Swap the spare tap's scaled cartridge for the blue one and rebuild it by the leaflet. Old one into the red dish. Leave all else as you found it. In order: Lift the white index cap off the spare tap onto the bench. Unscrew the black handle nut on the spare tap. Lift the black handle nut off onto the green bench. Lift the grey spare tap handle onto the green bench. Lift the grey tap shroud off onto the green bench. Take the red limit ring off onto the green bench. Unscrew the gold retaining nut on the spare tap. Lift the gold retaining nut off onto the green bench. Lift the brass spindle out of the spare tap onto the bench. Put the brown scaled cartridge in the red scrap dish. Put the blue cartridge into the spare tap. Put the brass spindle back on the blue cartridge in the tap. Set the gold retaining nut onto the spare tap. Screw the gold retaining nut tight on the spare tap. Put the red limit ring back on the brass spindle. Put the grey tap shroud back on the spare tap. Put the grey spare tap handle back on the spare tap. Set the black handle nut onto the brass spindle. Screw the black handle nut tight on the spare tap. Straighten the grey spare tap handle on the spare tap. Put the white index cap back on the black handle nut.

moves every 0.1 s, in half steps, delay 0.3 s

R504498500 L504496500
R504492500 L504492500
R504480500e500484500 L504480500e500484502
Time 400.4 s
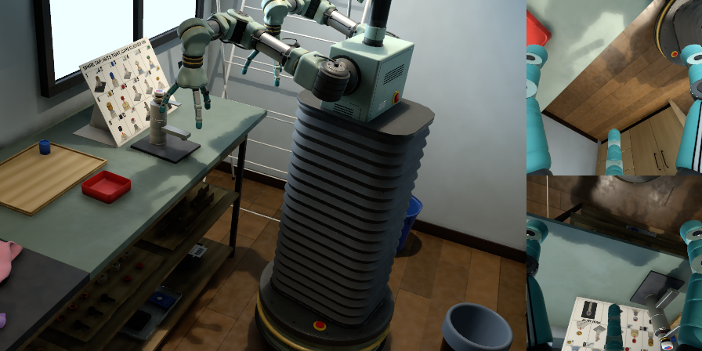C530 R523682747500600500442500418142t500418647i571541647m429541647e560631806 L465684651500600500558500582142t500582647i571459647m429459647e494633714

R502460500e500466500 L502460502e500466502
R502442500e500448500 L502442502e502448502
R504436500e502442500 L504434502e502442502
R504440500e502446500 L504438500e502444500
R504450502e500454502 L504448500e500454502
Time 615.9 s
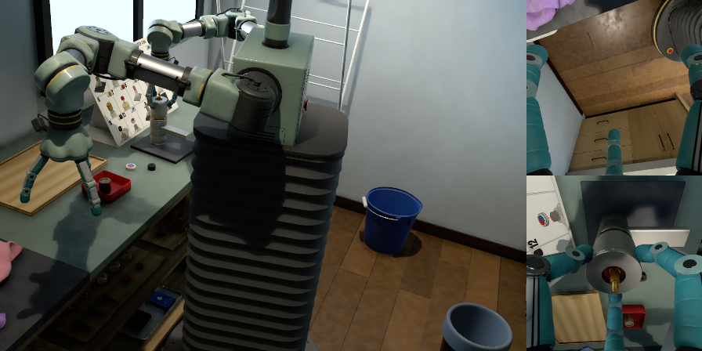C530 R433706714500600499555499416050t500467645i529516645m472518646e495641747 L422663496500600500515500599142t500582647i571459647m429459647e419612565

hold
hold
R504496498
R504488498
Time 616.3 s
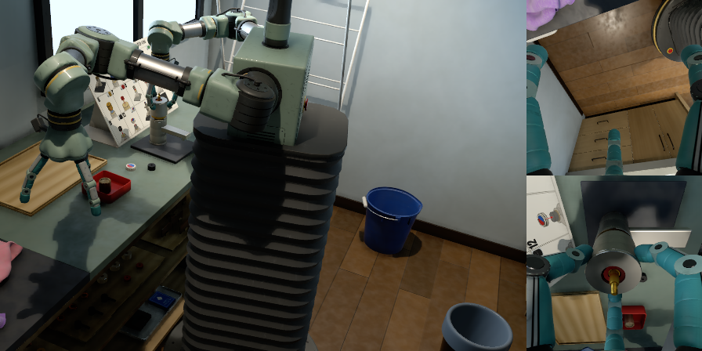C530 R433706713500600499555499416050t500466645i529516645m472517646e495641747 L421663496500600500515500599142t500582647i571459647m429459647e419612565

R503486502
R504488505499500502500
hold
R505500503
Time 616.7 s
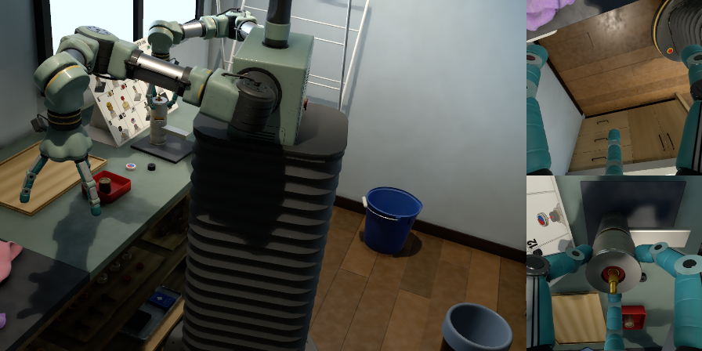C530 R433706713500600499555500416050t500466646i528516645m472517646e495641747 L421663496500600500515500599142t500582647i571459647m429459647e419612565

R503506502
R503512502
R503512499
R502508497503500499500i465478479m538478477
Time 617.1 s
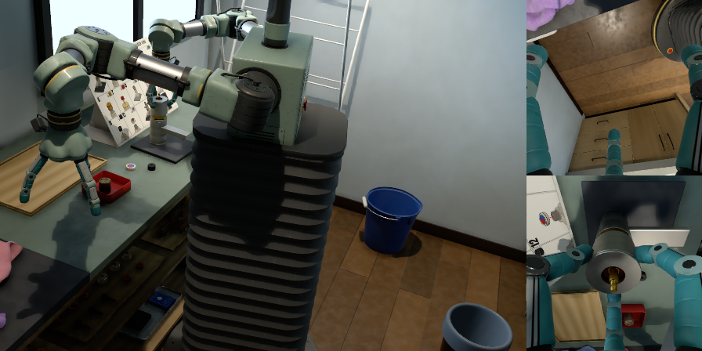C530 R433705714499600499555499417050t500467645i527516645m471517646e496640747 L421663496500600500515500599142t500582647i571459647m429459647e419612565

R500506496
hold
hold
R503506499501500498500
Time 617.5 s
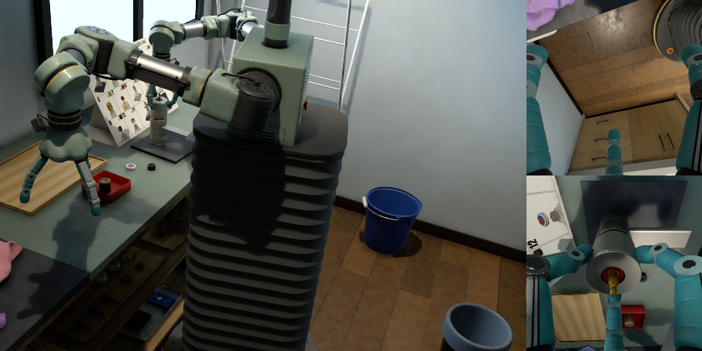C530 R433706714499600499555500417050t500466645i528516645m471517646e496641747 L422663496500600500515500599142t500582647i571459647m429459647e419612565

hold
hold
R502496501
R503488499
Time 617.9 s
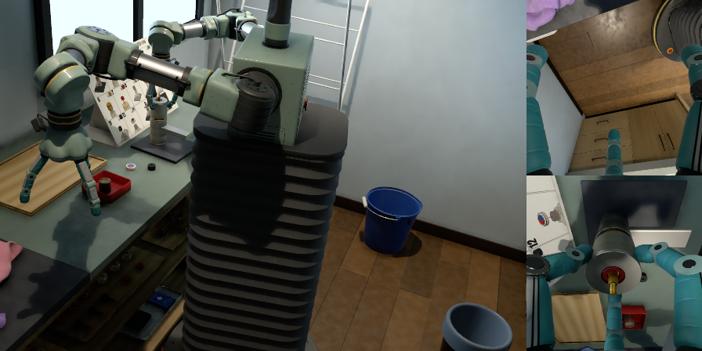C530 R433706713499600499555500416050t500466645i528516645m471517646e496641747 L421663496500600500515500599142t500582647i571459647m429459647e419612565

R502486497504500500500
R502488492509500501500
R503494490
R504502493
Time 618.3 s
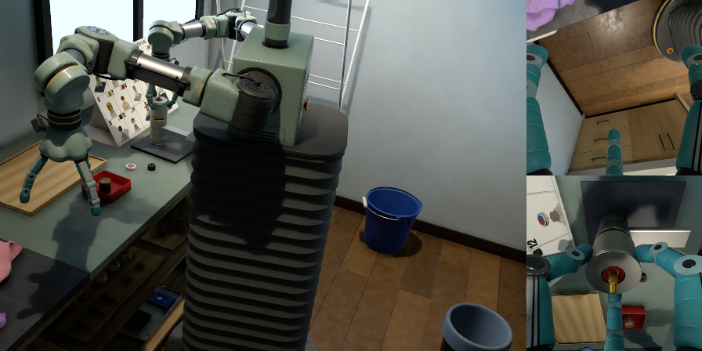C530 R433706713500600500555500417050t500466645i528516645m472517646e496641747 L421663496500600500515500599142t500582647i571459647m429459647e419612565

R503508495
R503512495
R503512499496500500500
R503508502494500499500
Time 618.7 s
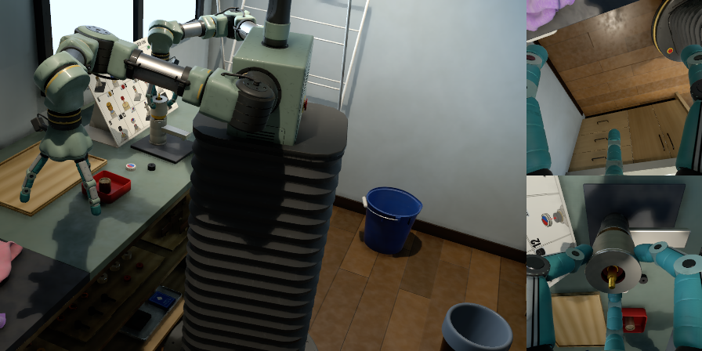C530 R433705713499600504555503417050t500466646i529515645m472517646e494640747 L421663497500600500515500599142t500582647i571459647m429459647e419612565

R502504504494500499500
hold
R502506501
R502506501498500499500i464479477m537477477
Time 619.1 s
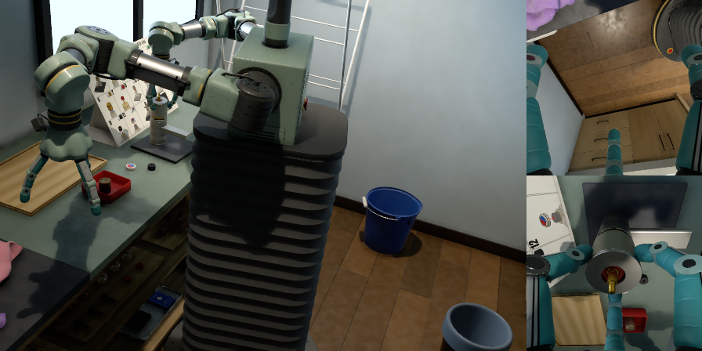C530 R433706713499600502555502416050t500466646i529515645m472518646e495641747 L421663496500600500515500599142t500582647i571459647m429459647e419612565

hold
hold
R503496499
R503488499
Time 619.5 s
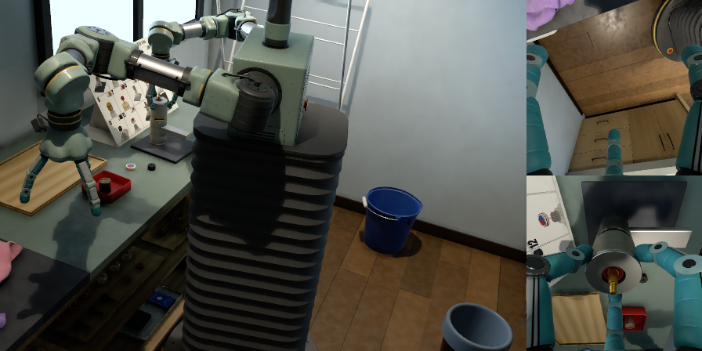C530 R433706713499600500555501416050t500467645i529516645m472518646e495641747 L422663496500600500515500599142t500582647i571459647m429459647e419612565

R501486498502500497500
R498486496505500496500
R499494495505500496500
R499502495
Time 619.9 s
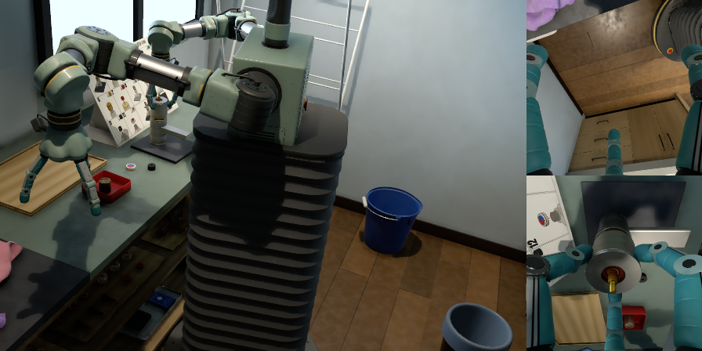C530 R433706713500600500555500416050t500466646i529515645m472518646e495641747 L421663496500600500515500599142t500582647i571459647m429459647e419612565

R500508496
R502512497
R503512499496500502500
R506508501495500504500
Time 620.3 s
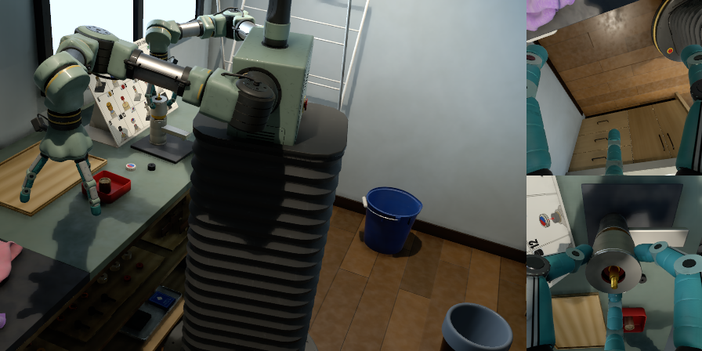C530 R433705713502600502555501416050t500466646i529515645m472518646e493640746 L421663496500600500515500599142t500582647i571459647m429459647e419612565

Ri463480477m536476477
R504506500
hold
hold
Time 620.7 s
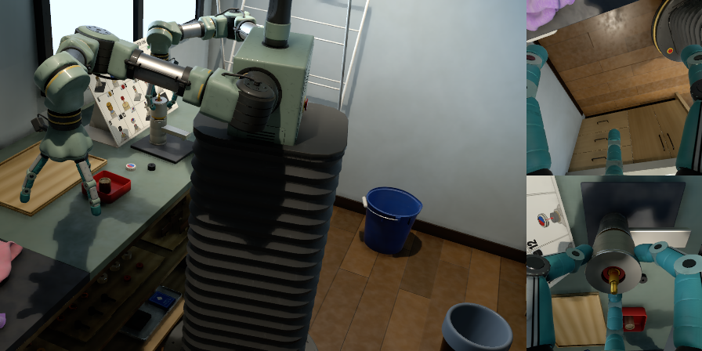C530 R433706713501600501555500416050t500466646i529515645m472518646e494641746 L421663496500600500515500599142t500582647i571459647m429459647e419612565

R504496500
R504488500
R506486497501500503500
R509486496503500506500
R510494494
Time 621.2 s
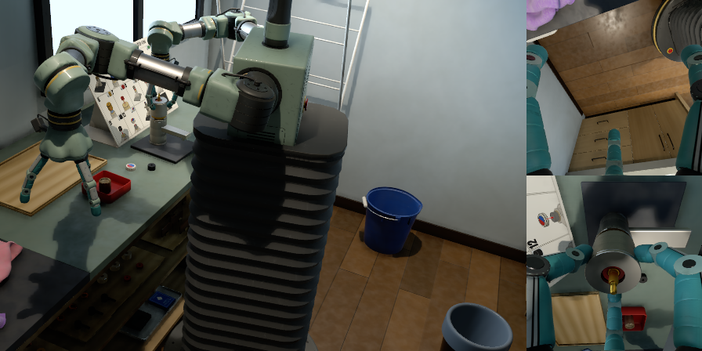C530 R433706713500600501555501416050t500466646i528516645m471517646e495641747 L421663496500600500515500599142t500582647i571459647m429459647e419612565

R507500495
R506508497
R504512498
R503512499498500496500
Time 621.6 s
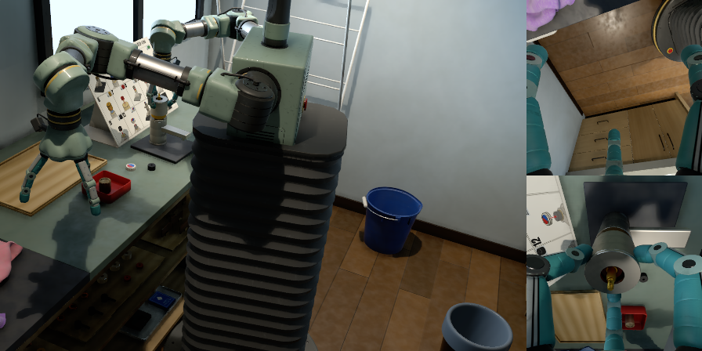C530 R434705713497600502555503417050t500466646i528515645m471516646e497641747 L421663497500600500515500599142t500582647i571459647m429459647e419612565

R500508500497500494500i465479478m538478477
R500506500
R500506500498500496500
hold
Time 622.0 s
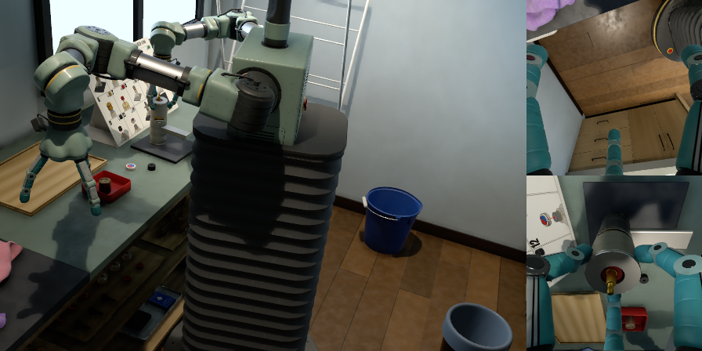C530 R434706713497600501555503416050t500466646i528516645m471517646e497641747 L421663496500600500515500599142t500582647i571459647m429459647e419612565

hold
hold
hold
R503496499
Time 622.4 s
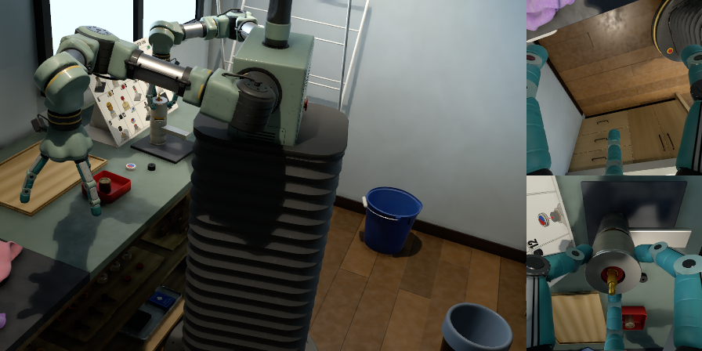C530 R433706713499600500555501416050t500466646i528515645m472517646e496641747 L422663496500600500515500599142t500582647i571459647m429459647e419612565

R503488499
R498486499499500495500
R496488500500500493500
R496494500500500493500
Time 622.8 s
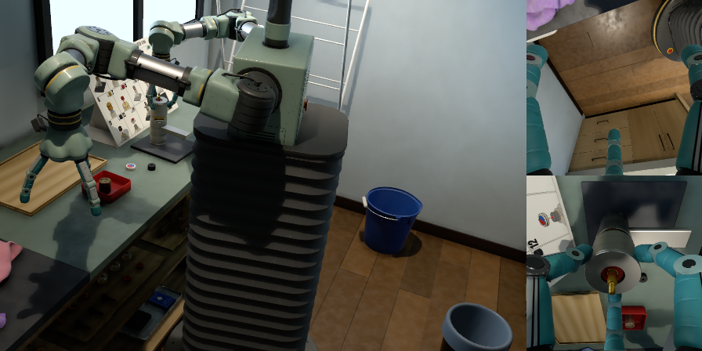C530 R433706713499600500555501416050t500466646i528515645m472517646e496641747 L421663496500600500515500599142t500582647i571459647m429459647e419612565

R497500498
R498506499
R498512499
R503512499500500504500
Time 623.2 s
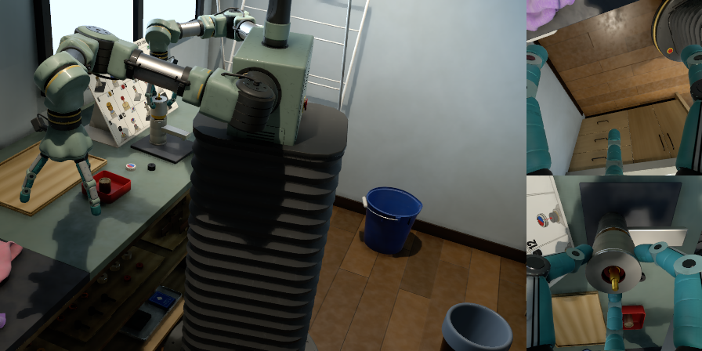C530 R433705713503600499555498416050t500466646i528515645m472517646e494641746 L421663497500600500515500599142t500582647i571459647m429459647e419612565

R505508499500500507500
hold
R503506499
R503506499
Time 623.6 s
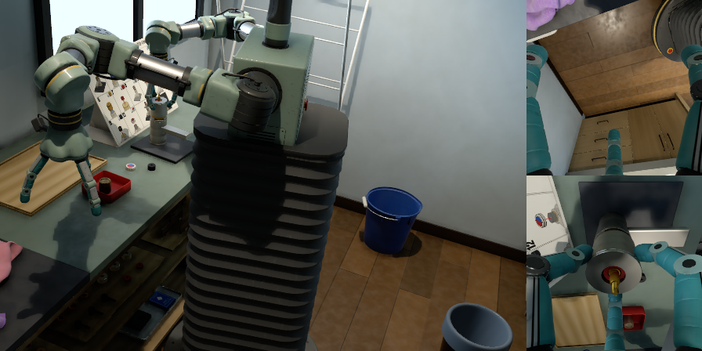C530 R433706713502600499555498416050t500466646i529515645m472518646e494641746 L422663496500600500515500599142t500582647i571459647m429459647e419612565

hold
Rm536476477
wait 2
R503496499
R504488500
R506486501500500504500
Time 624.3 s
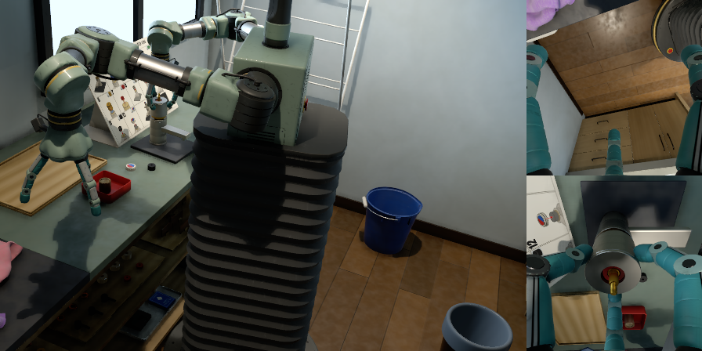C530 R433706713500600499555500416050t500466646i528515645m472517646e495641747 L421663496500600500515500599142t500582647i571459647m429459647e419612565

R508488502499500506500
R508494502497500505500
R508500502
R506506501
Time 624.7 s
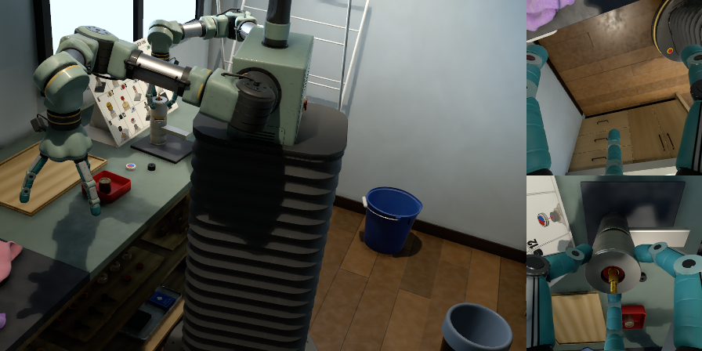C530 R433705714500600499555500416050t500466646i528515645m471517646e496641747 L421663497500600500515500599142t500582647i571459647m429459647e419612565

R504512500
R501512498502500497500
R499508497505500496500
R499506497
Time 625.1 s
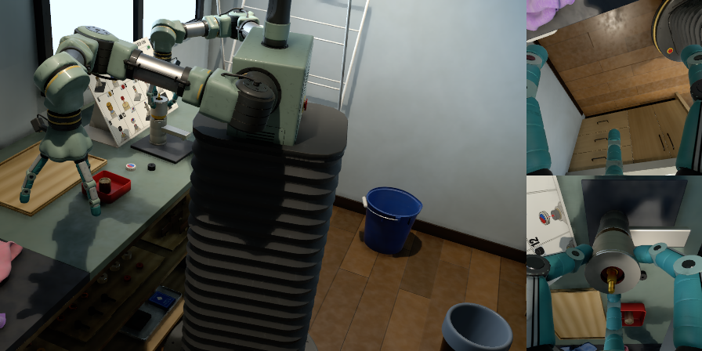C530 R434705714497600498555500417050t500466646i527516645m471517646e498641748 L421663496500600500515500599142t500582647i571459647m429459647e419612565

R499506497502500497500
hold
hold
hold
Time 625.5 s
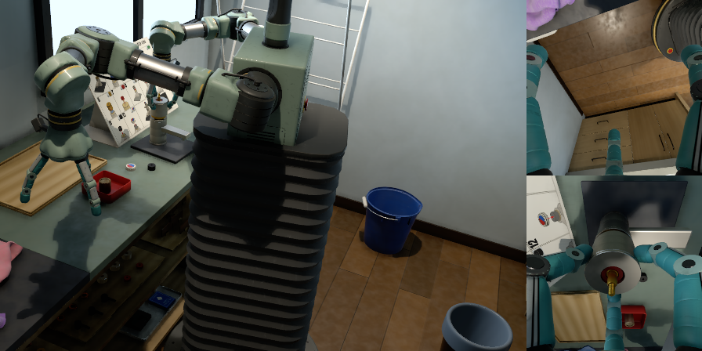C530 R433706714498600500555501416050t500466646i528515645m471517646e497641747 L422663496500600500515500599142t500582647i571459647m429459647e419612565

R503498499
R503490499
R502486501498500496500
R500488504495500497500
R500494504
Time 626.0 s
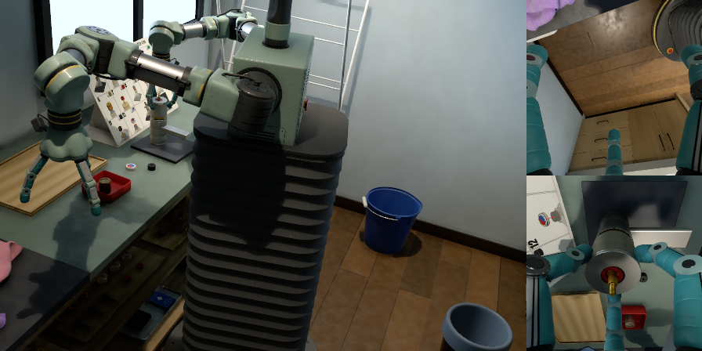C530 R433706713499600500555500416050t500466646i528515645m471517646e496641747 L421663496500600500515500599142t500582647i571459647m429459647e419612565

R501500503
R501506503
R501510503
R501510498503500502500
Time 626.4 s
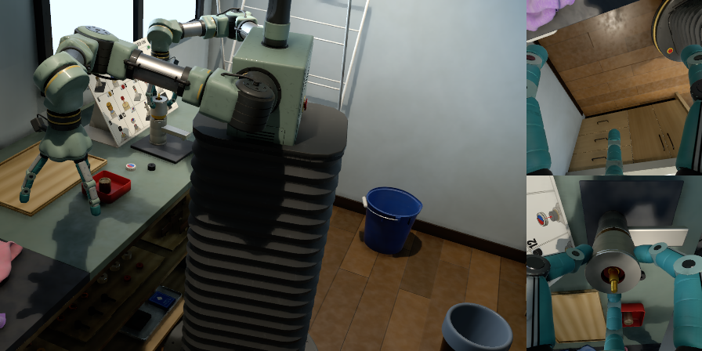C530 R433705714501600497555497417050t500466646i528516645m471517646e496641747 L421663496500600500515500599142t500582647i571459647m429459647e419612565

R502508497506500501500
R503506495506500501500t499530487i466478478m538477477
R502506497
hold
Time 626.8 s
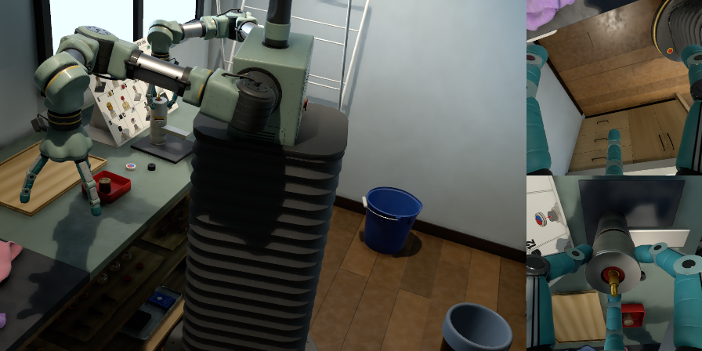C530 R433706714501600497555497417050t500466646i528516645m471517646e496642747 L422663496500600500515500599142t500582647i571459647m429459647e419612565

hold
hold
R503500499
R503494499
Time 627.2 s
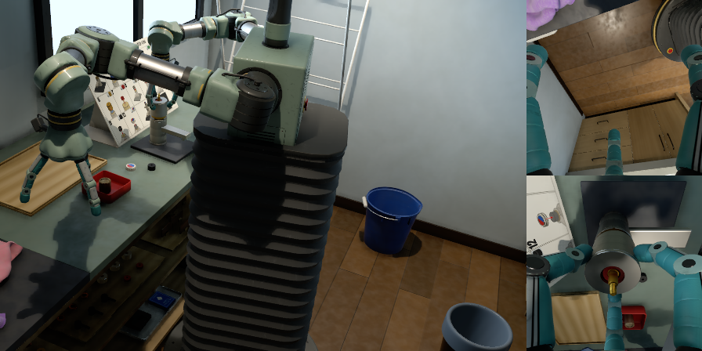C530 R433706713500600500555500416050t500466646i528515645m472517646e495642747 L421663496500600500515500599142t500582647i571459647m429459647e419612565

R504492498
R504490498
R504490498
hold
R503494499
hold
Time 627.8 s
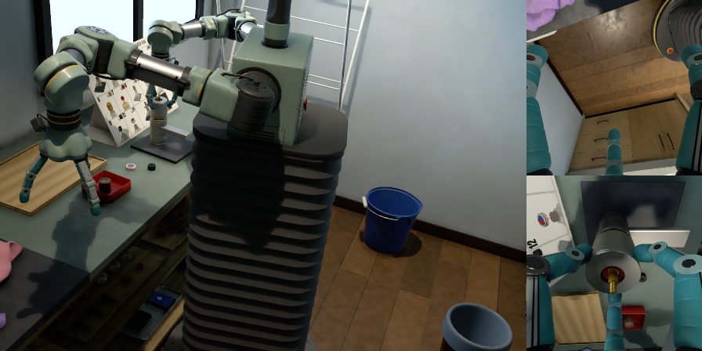C530 R433706713500600500555500417050t500466646i528515645m472517646e495641747 L421663497500600500515500599142t500582647i571459647m429459647e419612565

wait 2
R504498498
R504500498
R504504498
R504506498
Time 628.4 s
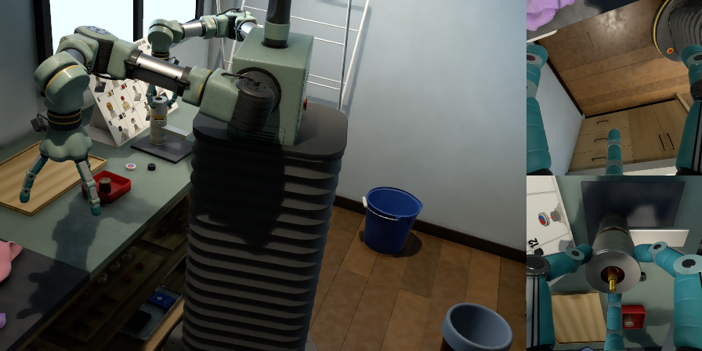C530 R433705713500600500555500417050t500466646i528515645m472517646e496641747 L421663496500600500515500599142t500582647i571459647m429459647e419612565

R504508498
hold
R503502499
hold
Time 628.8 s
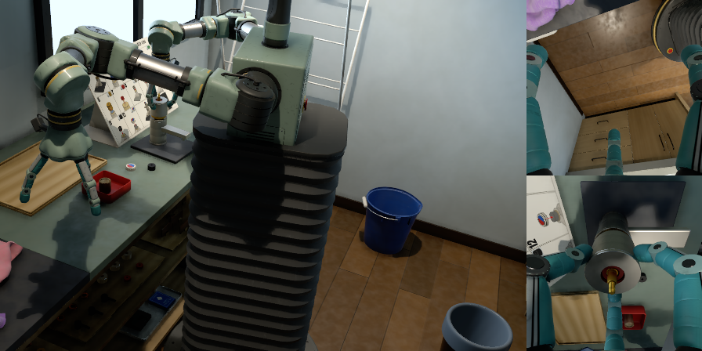C530 R433706713500600500555500416050t500466646i528515645m472517646e496641747 L421663496500600500515500599142t500582647i571459647m429459647e419612565

hold
Rt499531487i466480479m538476476
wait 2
R504504498
R504512498
R504518498
R503518499
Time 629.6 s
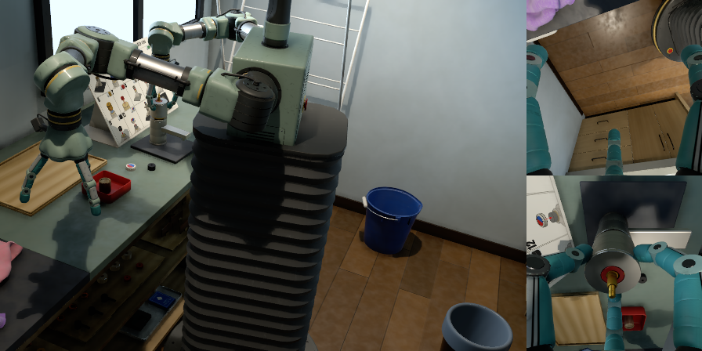C530 R433707713500600500555500417050t500466646i528515645m472517646e496642747 L421663496500600500515500599142t500582647i571459647m429459647e419612565

hold
hold
R503512499
hold
